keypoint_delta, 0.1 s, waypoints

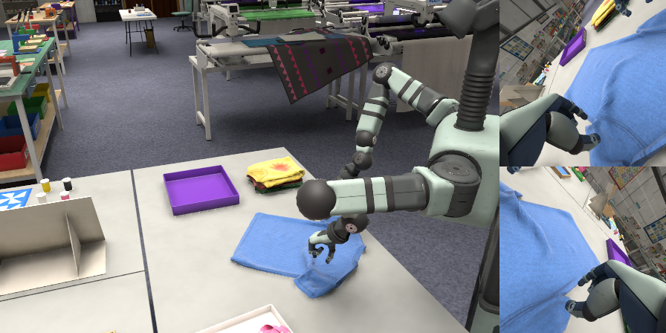R 270 800 1309, 0 100 0, -100 0 6, 18, tips 12 18 104, 13 60 105, 6 36 63, -8 34 55. L 192 804 1028, 0 100 1, 79 1 -62, 18, tips 13 -18 104, 13 -60 105, 5 -36 62, -8 -34 56. Base. Camera 893, -1 44 90, 100 3 0

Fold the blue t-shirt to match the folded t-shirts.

R481473495494500494504500504t500500500i500500500m500500500r500500500 L463470510509499503493500495t500499500i500500500m500500498r500500500 B500500500
